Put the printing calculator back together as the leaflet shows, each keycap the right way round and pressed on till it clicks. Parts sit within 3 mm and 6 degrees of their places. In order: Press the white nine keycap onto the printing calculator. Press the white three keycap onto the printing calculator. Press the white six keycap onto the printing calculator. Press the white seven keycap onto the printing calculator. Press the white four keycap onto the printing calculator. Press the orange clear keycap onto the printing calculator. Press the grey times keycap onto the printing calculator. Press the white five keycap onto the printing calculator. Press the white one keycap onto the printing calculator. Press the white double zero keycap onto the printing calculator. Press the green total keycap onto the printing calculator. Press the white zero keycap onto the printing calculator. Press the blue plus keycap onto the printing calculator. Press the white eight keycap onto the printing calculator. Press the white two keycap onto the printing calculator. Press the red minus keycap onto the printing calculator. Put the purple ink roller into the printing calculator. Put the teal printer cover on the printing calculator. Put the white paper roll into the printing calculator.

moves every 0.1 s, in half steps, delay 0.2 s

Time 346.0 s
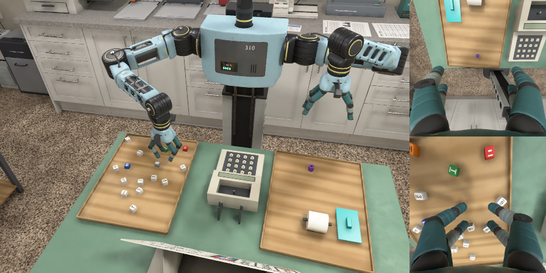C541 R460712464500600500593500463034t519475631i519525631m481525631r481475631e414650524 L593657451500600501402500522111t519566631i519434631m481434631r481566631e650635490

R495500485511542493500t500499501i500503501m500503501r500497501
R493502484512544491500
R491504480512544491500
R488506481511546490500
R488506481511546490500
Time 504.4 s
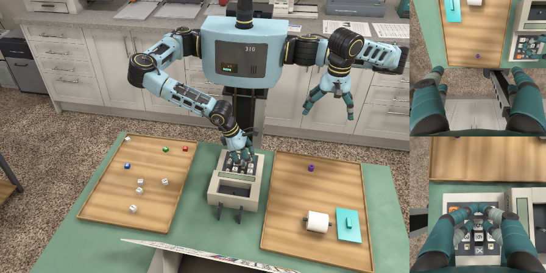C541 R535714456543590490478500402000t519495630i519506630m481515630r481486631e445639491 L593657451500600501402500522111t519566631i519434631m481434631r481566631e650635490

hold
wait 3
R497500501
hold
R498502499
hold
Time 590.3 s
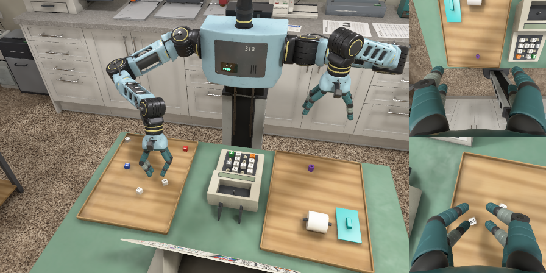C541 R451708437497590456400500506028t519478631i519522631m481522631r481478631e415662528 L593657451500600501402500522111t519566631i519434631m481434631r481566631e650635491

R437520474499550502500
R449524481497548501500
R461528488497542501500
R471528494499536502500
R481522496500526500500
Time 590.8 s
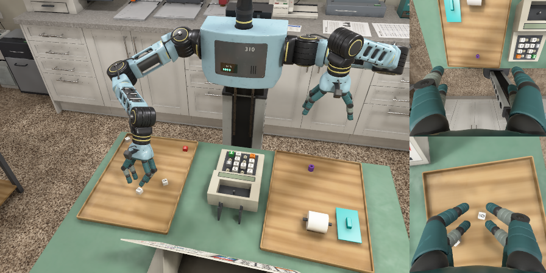C541 R438712432482589459408500539028t519478631i519522631m481522631r481478631e417664525 L593657451500600501402500522111t519566631i519434631m481434631r481566631e650635490

R489514498
hold
hold
R499500502
hold
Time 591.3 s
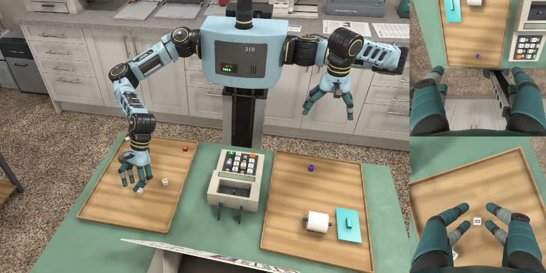C541 R435715431478590461413500549028t519478631i519522631m481522631r481478631e418665523 L593657451500600501402500522111t519566631i519434631m481434631r481566631e650635490

hold
R501504503
R501508503
R501512503
R499510502
R499508502
hold
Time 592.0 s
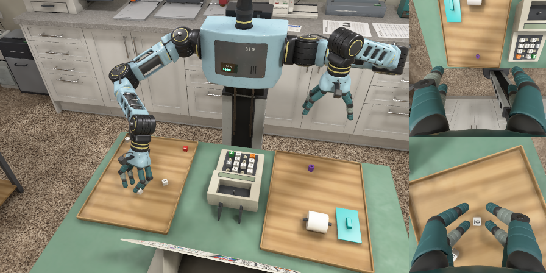C541 R435717431478590461413500549028t519478631i519522631m481522631r481478631e418666523 L593657451500600501402500522111t519566631i519434631m481434631r481566631e650635490

hold
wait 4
R500504500500502500500
R500510500
R502516501500504500500
R502520501
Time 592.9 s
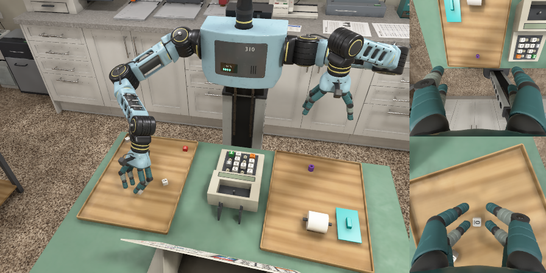C541 R435718431478590461413500550028t519478631i519522631m481522631r481478631e418666523 L593657451500600501402500522111t519566631i519434631m481434631r481566631e650635490

R502522501
R502522501499502502500
R502520501
R502516501
hold
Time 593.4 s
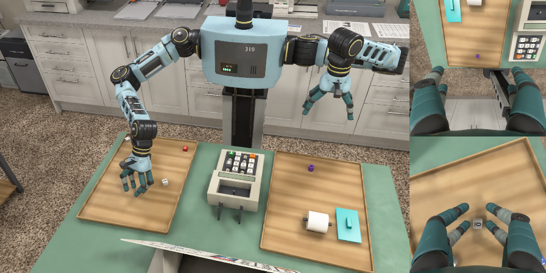C541 R435722430477589462414499551028t519478631i519522631m481522631r481478631e419668522 L593657451500600501402500522111t519566631i519434631m481434631r481566631e650635490

R501504503
hold
Rt500505500i500495500m500495500r500505500
hold
Rt500505500i500495500m500495500
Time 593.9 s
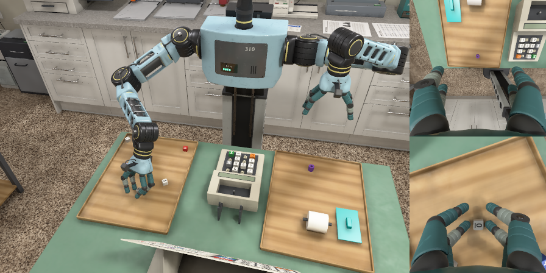C541 R436724430476589462414499551026t519479631i519521631m481522631r481479631e420669522 L593657451500600501402500522111t519566631i519434631m481434631r481566631e650635490

Rt500505500i500495500m500494500r500505500
Rt500505500i500495500m500494500r500505500
Rt500505500i500495500m500494500r500505500
Rt500505500i500495500m500499499r500499500
Rt500505500i500495500r500499500
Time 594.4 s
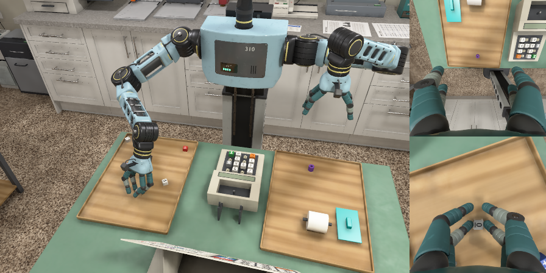C541 R436724431476589462414499551010t519487631i519513631m481518632r481485631e420669522 L593657452500600501402500522111t519566631i519434631m481434631r481566631e650635490

Rt500505500i500495500
Rt500505500i500495500
Rt500501500i500499500r500501500
Rt500503498i500495497m500493498r500506498
Rt500506497i500490495m500488496r500511496
Rt500508496i500486493m500484494r500515494
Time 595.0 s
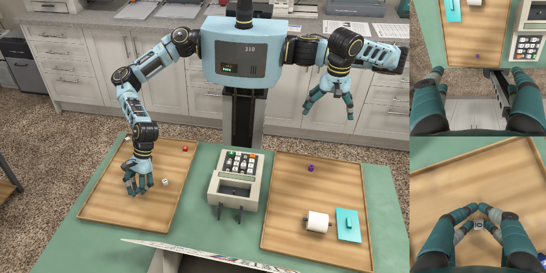C541 R436724430476589462414499551000t519494631i519507631m481518631r481485631e420669522 L593657451500600501402500522111t519566631i519434631m481434631r481566631e650635490

hold
Rt500507496i500488494
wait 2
R499496502
R499492502
R499482502
R499470502500498500500
R500458500500492500500e493478500
R503448502500484500500
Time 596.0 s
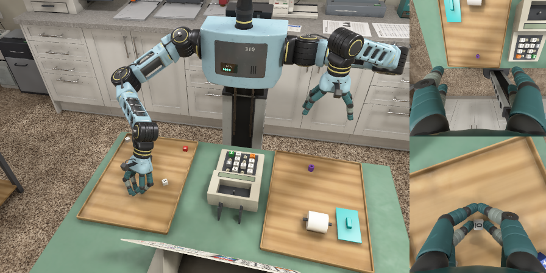C541 R436722430476589462414499551000t519494630i519506630m481517631r481486631e419668522 L593657451500600501402500522111t519566631i519434631m481434631r481566631e650635490

R513438505500472500500
R524436510500462500500
R550446521500454500500
R574462528500452500500
R593478535501450498500
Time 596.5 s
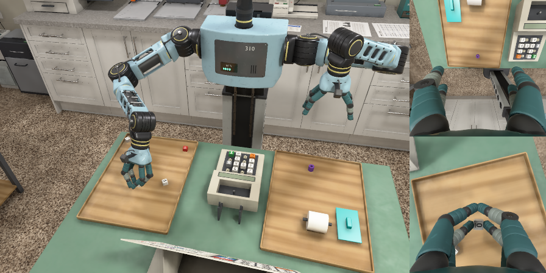C541 R438711431483589458407499537000t519494630i519506630m481517631r481486631e416663525 L593657451500600501402500522111t519566631i519434631m481434631r481566631e650635491

R603490538501450498500
R605496539501450498500
R607500539501450498500e504502493
R606500540501450498500
R607498543501450498500
